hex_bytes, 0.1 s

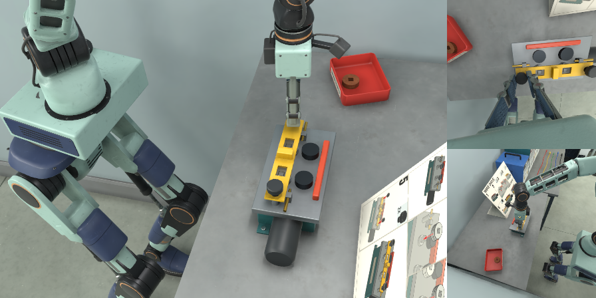R 66 724 738, 0 100 0, -10 0 -100, 28. Camera 862, -7 74 67, 100 10 0

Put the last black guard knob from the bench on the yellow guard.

800801823800800800FFF
